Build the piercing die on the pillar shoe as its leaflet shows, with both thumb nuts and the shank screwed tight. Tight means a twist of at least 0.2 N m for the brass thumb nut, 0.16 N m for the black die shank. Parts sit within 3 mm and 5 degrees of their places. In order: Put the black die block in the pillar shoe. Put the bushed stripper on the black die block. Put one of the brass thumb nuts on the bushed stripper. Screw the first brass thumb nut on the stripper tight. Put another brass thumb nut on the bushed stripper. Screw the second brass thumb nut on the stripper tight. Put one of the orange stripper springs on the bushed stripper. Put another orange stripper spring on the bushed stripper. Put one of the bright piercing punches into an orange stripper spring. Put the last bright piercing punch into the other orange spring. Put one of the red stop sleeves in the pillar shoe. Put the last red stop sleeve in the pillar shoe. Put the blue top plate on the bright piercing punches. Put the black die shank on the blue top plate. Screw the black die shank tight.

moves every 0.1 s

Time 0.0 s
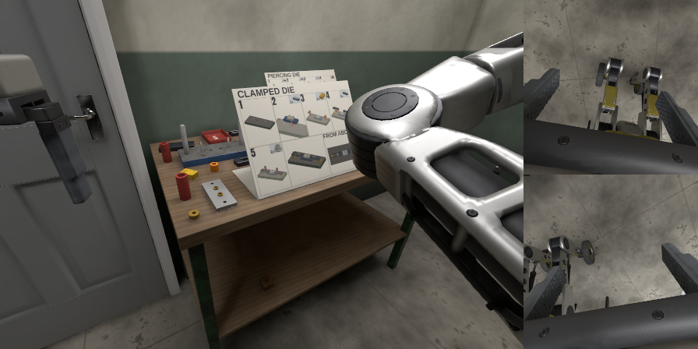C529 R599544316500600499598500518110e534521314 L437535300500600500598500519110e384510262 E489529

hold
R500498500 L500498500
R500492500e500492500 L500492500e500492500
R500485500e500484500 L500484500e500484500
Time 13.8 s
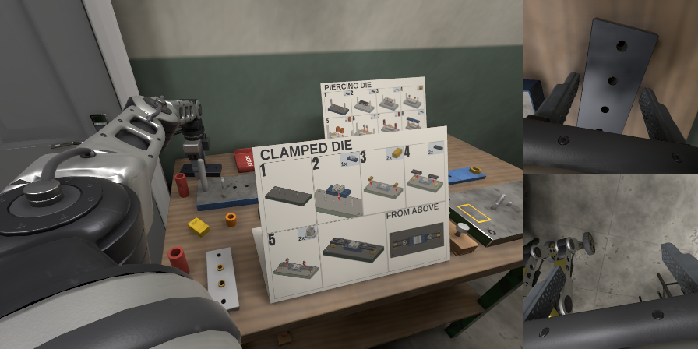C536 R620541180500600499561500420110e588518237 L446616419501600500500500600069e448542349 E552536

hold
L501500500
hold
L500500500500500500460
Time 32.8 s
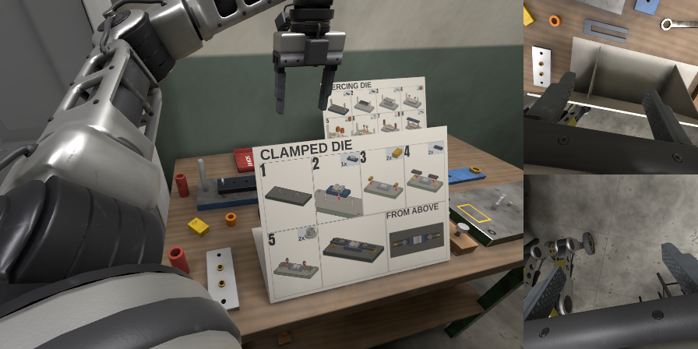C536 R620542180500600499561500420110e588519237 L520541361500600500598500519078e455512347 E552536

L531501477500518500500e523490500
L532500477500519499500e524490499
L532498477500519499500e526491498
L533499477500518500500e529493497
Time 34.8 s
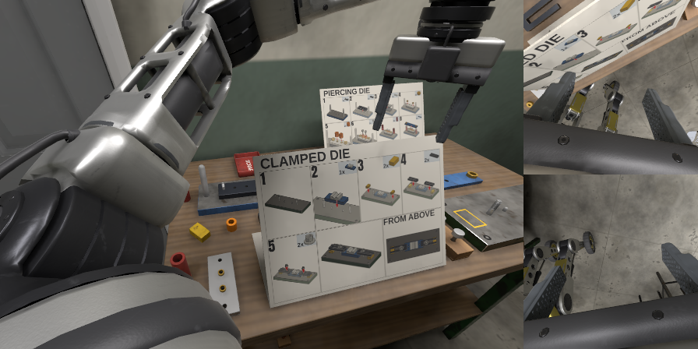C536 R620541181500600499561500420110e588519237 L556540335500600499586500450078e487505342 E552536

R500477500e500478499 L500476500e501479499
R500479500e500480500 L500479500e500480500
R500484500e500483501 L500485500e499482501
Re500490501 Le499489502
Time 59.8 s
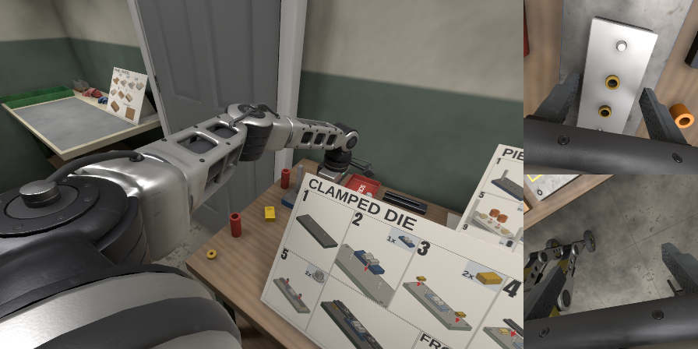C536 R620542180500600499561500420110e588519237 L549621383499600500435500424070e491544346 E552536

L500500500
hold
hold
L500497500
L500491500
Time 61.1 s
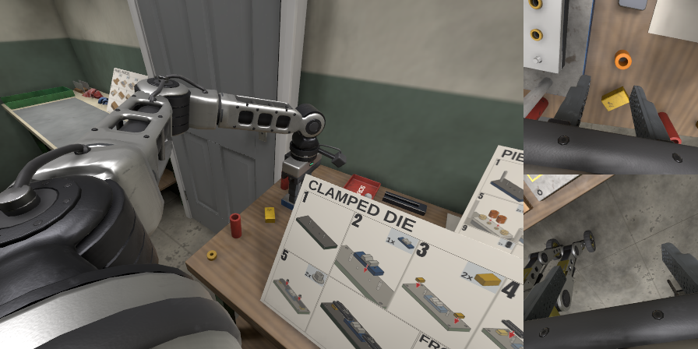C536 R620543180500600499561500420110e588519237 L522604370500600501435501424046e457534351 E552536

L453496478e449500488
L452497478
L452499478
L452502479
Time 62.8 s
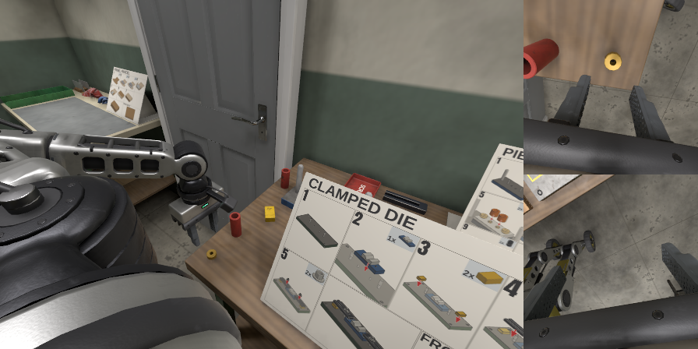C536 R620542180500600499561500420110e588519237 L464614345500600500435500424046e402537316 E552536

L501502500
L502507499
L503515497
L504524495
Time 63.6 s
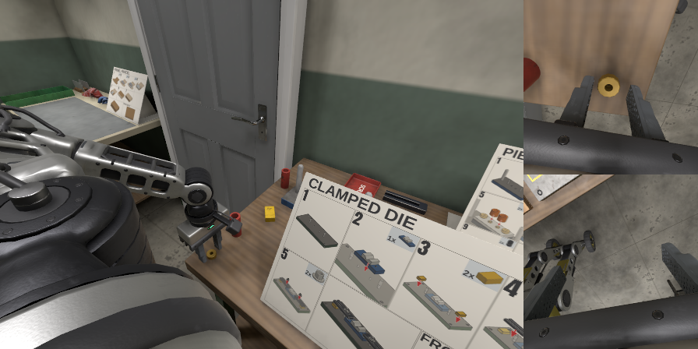C536 R620542180500600499561500420110e588519237 L466628343500600500435500424039e407536323 E552536

L500509501
hold
hold
L500499500500500500461
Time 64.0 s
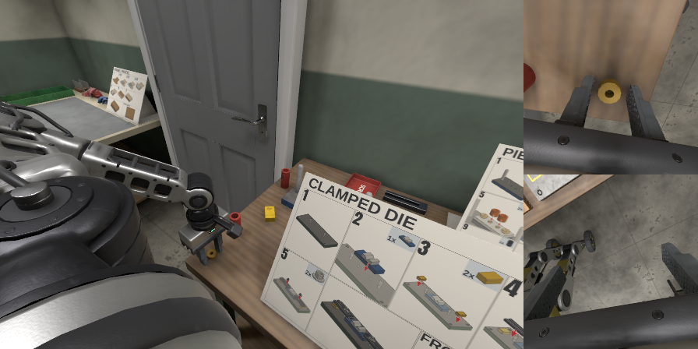C536 R620542180500600499561500420110e588519237 L466631343500600500435500424039e408536325 E552536

hold
L500500500
hold
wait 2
L500494501
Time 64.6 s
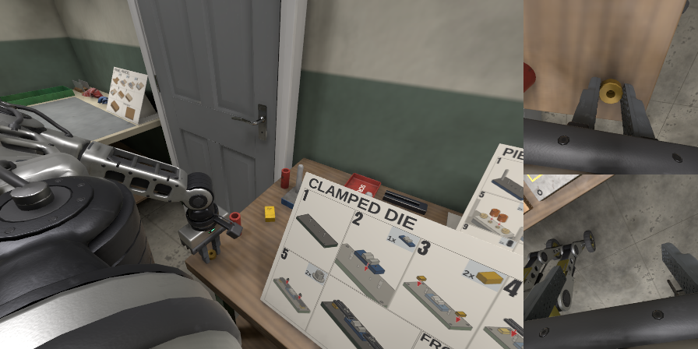C536 R620542180500600499561500420110e588519237 L466630343500600500435500424024e408536325 E552536

L501487501
L502475502500499500500
L504465504500497500500
L515461510500492500500
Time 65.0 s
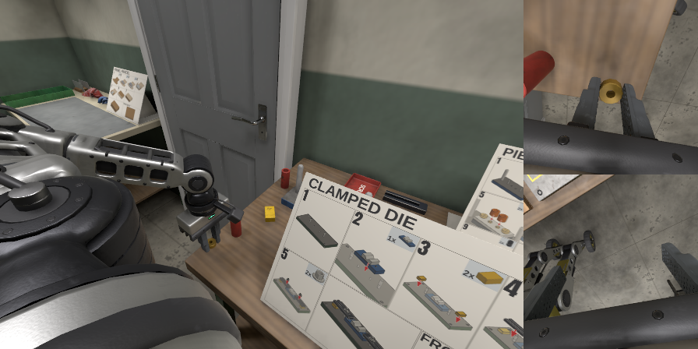C536 R620542180500600499561500420110e588519237 L467618345500600500438500422024e405536321 E552536

L526462517500487500500
L533465523500485501500
L535468526500483501500
L537474526500482500500
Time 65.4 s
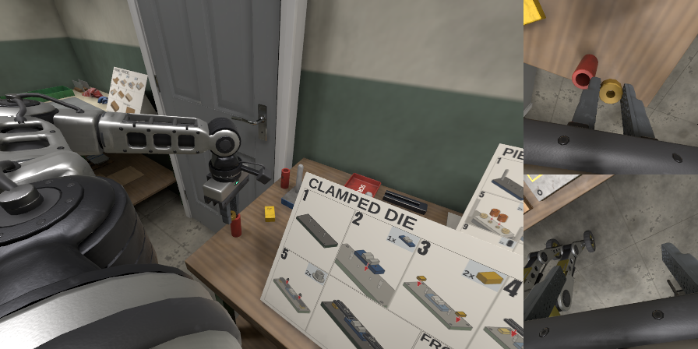C536 R620542180500600499561500420110e588519237 L482604354499600500458500409024e413536330 E552536

L538480526500482499500
L542484527500482500500
L544486528500482500500e543494528
Re500499500 L545489529501483500500e545491525
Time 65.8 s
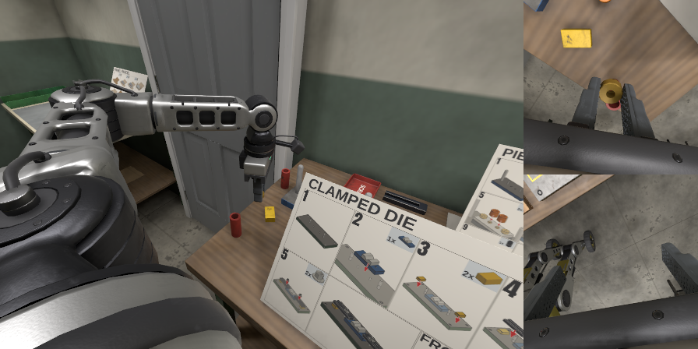C536 R620542180500600499561500420110e588519237 L500598366499600499483499401024e430535342 E552536

L544493529501483500500e546492521
L543495530501483500500e547493517
L542497530500483499500
L543497531501483499500
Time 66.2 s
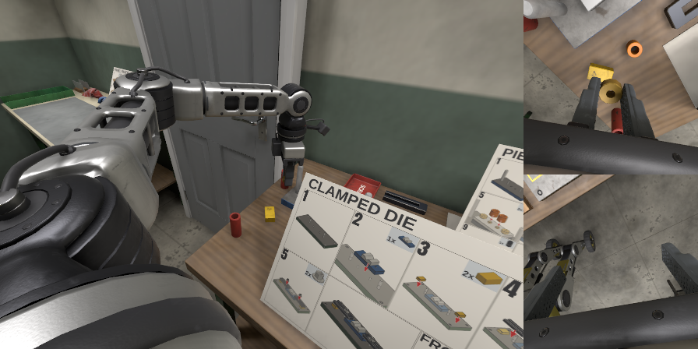C536 R620542180500600499561500420110e588519237 L519595378499600499509499400024e450532350 E552536

L543496530501483500500
L539495527501485500500
L533496523501487500500
L522498516501491499500
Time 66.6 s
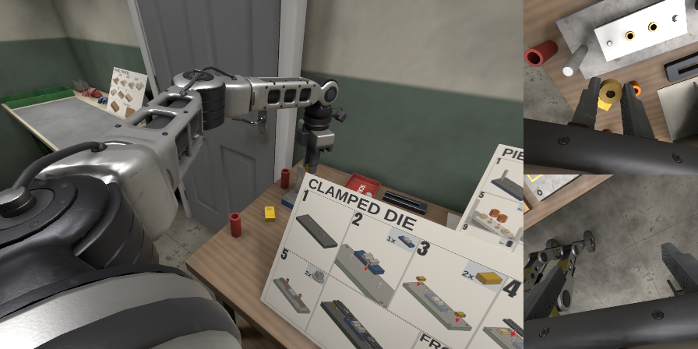C536 R620542180500600499561500420110e588519237 L535593389499600500530500405024e472532351 E552536

L512500509500494500500
L504501504500497500500
hold
L500500501
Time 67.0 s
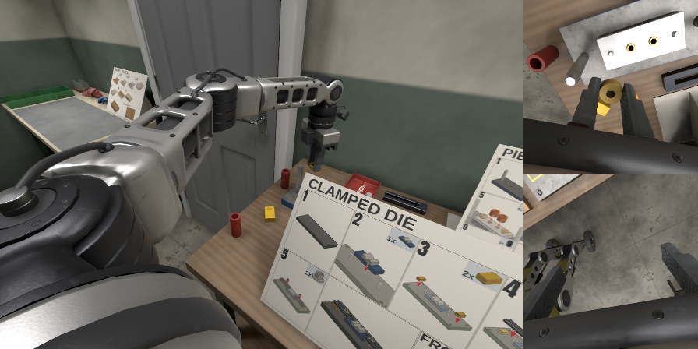C536 R620542180500600499561500420110e588519237 L537593390499600500534500406024e477532351 E552536

hold
L500500500
L500501500
L501505501
L503512502
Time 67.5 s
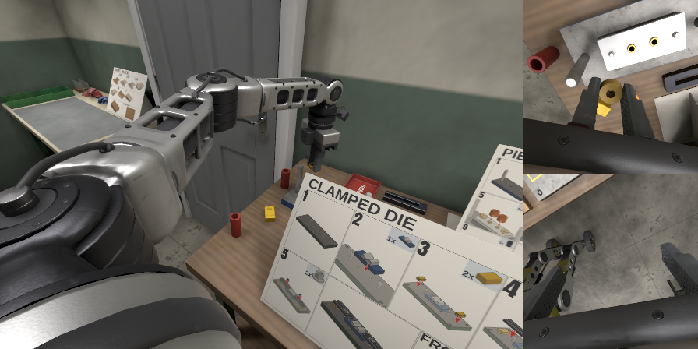C536 R620542180500600499561500420110e588519237 L537594391499600500534500406024e478533350 E552536

L507523503e511508498
L508532505501500499500e515511498
L507534504
L503531501
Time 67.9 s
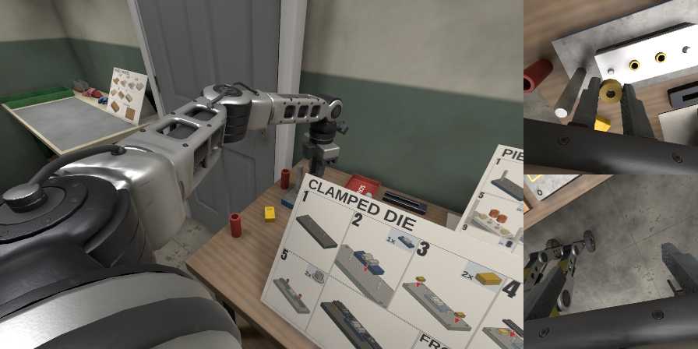C536 R620542180500600499560500420110e588519237 L540607392500600500534500406024e483538349 E552536

L500523500
L499514501
L500506501
hold
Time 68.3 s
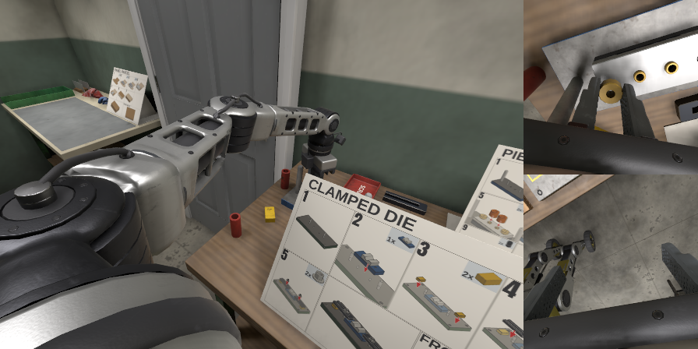C536 R620542180500600499561500420110e588519237 L540614392500600500534500406024e485542349 E552536

hold
hold
L500500500
L500501499500500501500
L500503499
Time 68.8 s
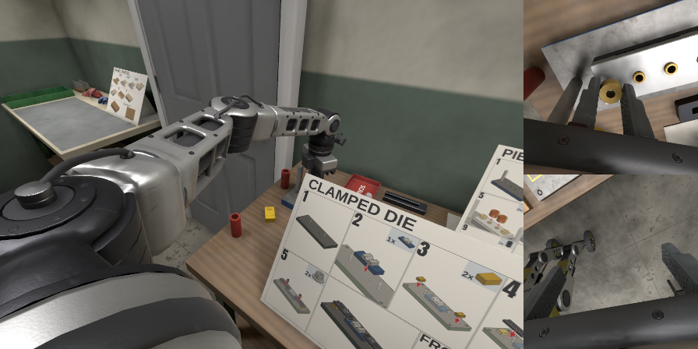C536 R620542180500600499561500420110e588519237 L540614392500600500533500406024e485542349 E552536

L500504500
L499505500
L499505500
L499505500
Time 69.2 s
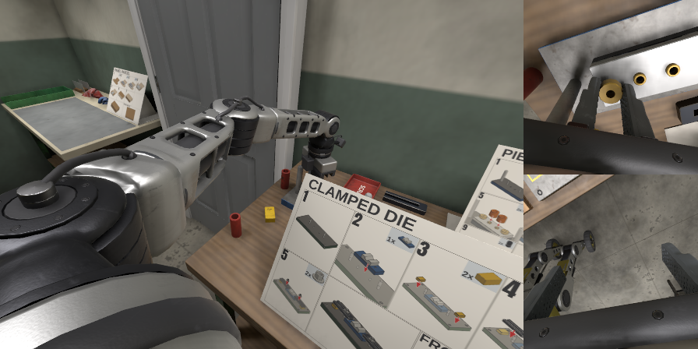C536 R620542180500600499561500420110e588519237 L540616392500600500534500406024e485543349 E552536

hold
hold
L499503500500520500500
L499503500500540500500
L499503501500549500500
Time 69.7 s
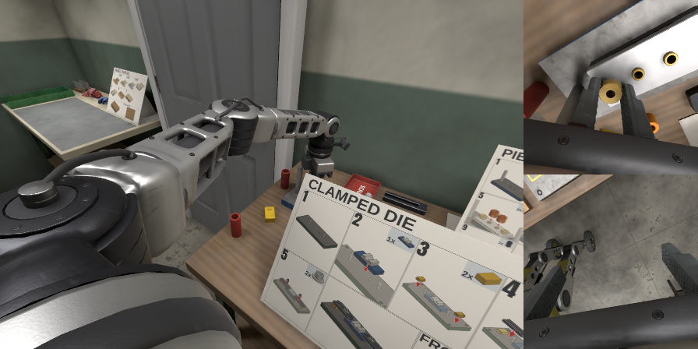C536 R620542180500600499561500420110e588519237 L540616392500600500506500400024e485543349 E552536

L499502501500550501500e502501500
L499502501500550501500
L499502501500550500500
L499502501500550500500
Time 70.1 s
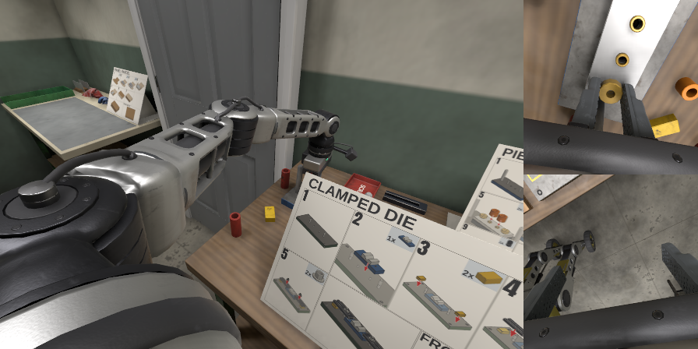C536 R620542180500600499561500420110e588519237 L540615392500600500438500422024e485543349 E552536

L499502501500550500500e500499500
L499502501500549500500
L500502501500549500500
L500502501500550500500
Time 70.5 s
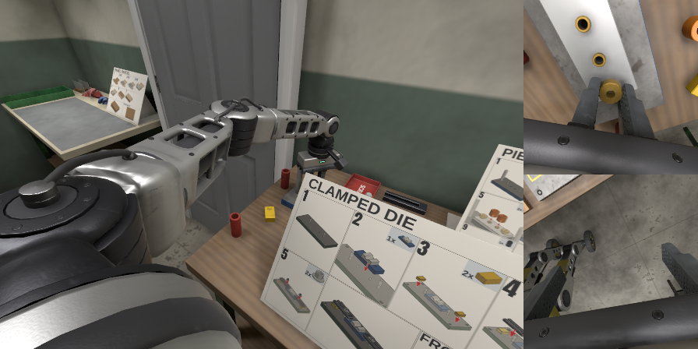C536 R620542180500600499561500420110e588519237 L540615392500600500402500482024e485543349 E552536

L500502501500550500500
L500501501500549500500e501498500
L500501501500546500500
L500501501500530500500
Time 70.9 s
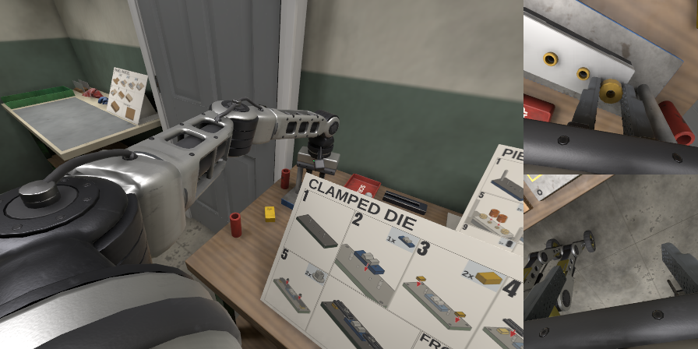C536 R620542180500600499561500420110e588519237 L540615393500600500414500551024e485543349 E552536

hold
hold
hold
L500500500
hold
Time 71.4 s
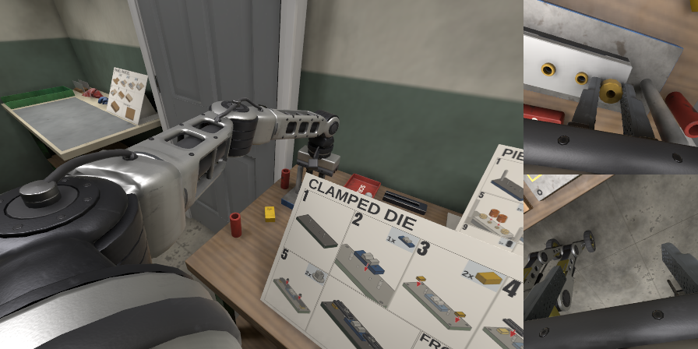C536 R620542180500600499561500420110e588519237 L540615392500600500419500559024e485543349 E552536

hold
hold
L500501500500500500515
L499502501500500500510
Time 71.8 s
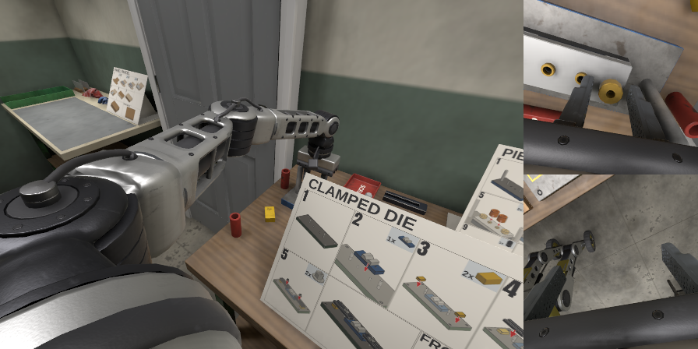C536 R620542180500600499561500420110e588519237 L540616392500600500419500559039e485544348 E552536

hold
hold
L500500500500492500500
L500500500500471500500
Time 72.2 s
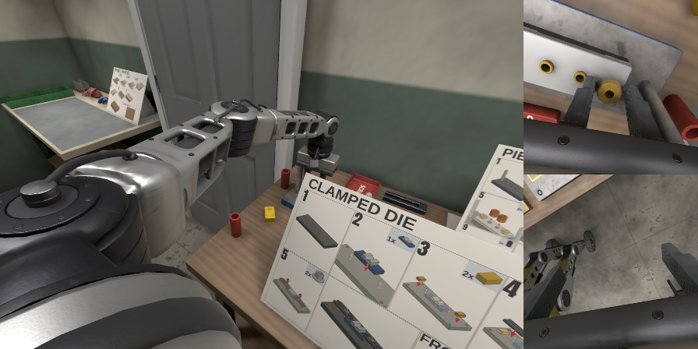C536 R620542180500600499561500420110e588519237 L540616393500600500414500551034e485544348 E552536

L500500500500454500500
L500500500500447500500
L500500500500446500500e499498500
L500500500500445500500
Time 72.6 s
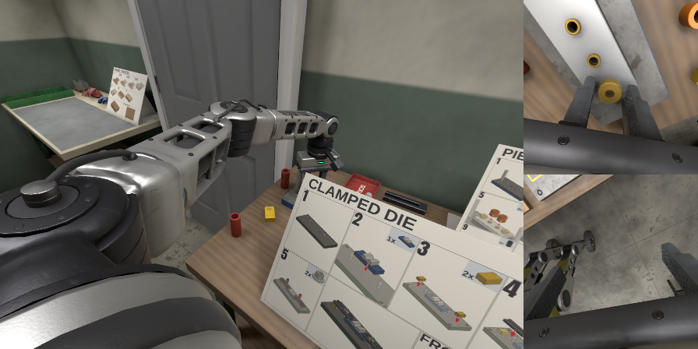C536 R620542180500600499561500420110e588519237 L539616393500600500403500476034e484544348 E552536

L500500500500445500500
L500500499500446500500e501499501
L500500499500446500500
L500500500500446500500
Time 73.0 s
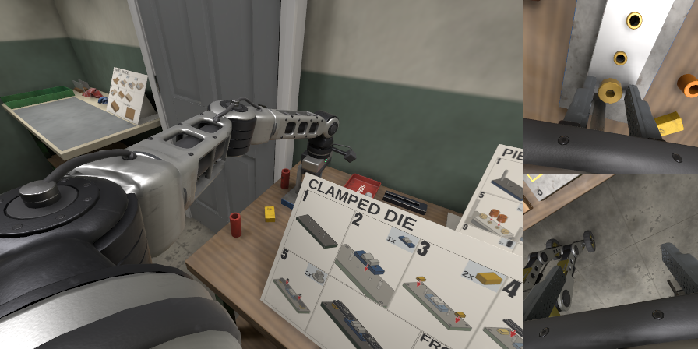C536 R620542180500600499561500420110e588519237 L539616392500600500450500413034e484543349 E552536

L500500500500446500500e501497500
L500500500500446500500
L500500500500445500500
L499501499499445500500
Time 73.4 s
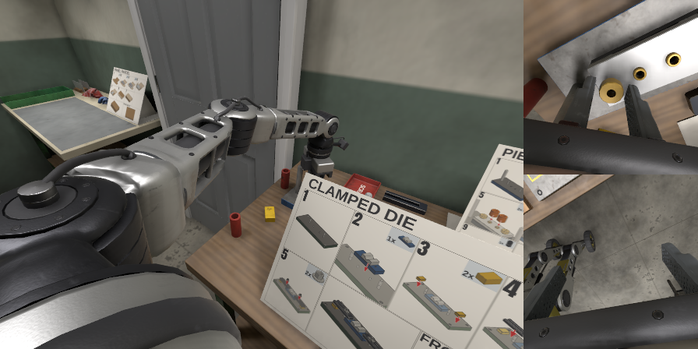C536 R620542180500600499561500420110e588519237 L539616392500600500529500404034e485543349 E552536

L499500500500446500500
L500500501500446500500e502497500
L501500501500446500500
L501500500500446500500
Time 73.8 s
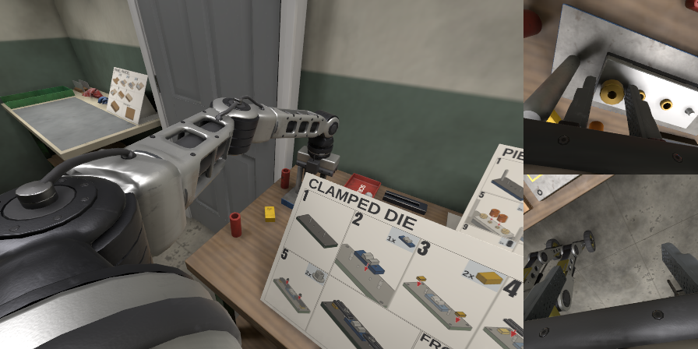C536 R620542180500600499561500420110e588519237 L540616392500600500589500454034e485542349 E552536

L500500500500445500500
L501500500500445500500
L500500499500446500500e499496500
L500500499500446500500
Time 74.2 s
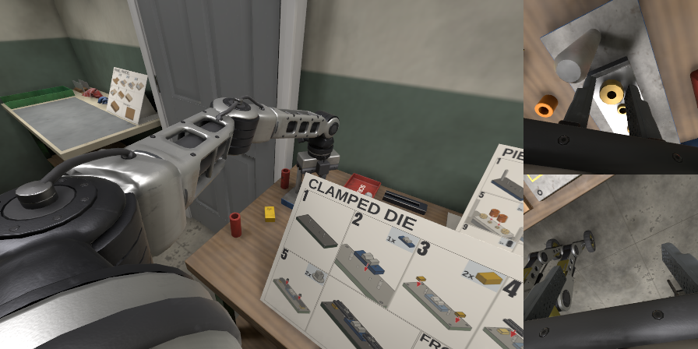C536 R620542180500600499560500420110e588519237 L540616392500600500595500532034e485542348 E552536

L500500501500446500500
L500501500500446500500
L500500500500445500500e499498500
L500500500500445500500
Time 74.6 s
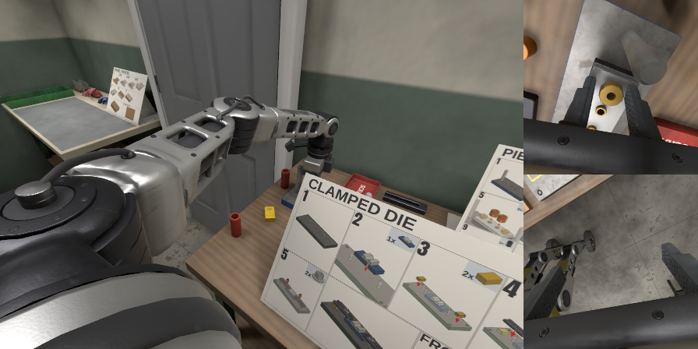C536 R620542180500600499561500420110e588519237 L540616392500600499542500591034e485542348 E552536

L501499499501446500500
L500500499501446500500
L500500500500454500500e501497500
L500501500500474500500
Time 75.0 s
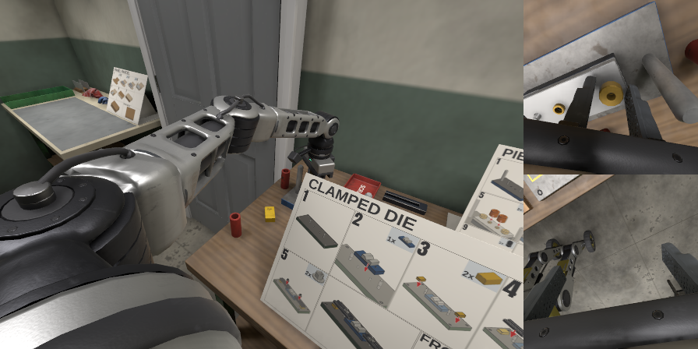C536 R620542180500600499560500420110e588519237 L540616392500600500474500596034e485542348 E552536

hold
hold
hold
L500500500500500500466
hold
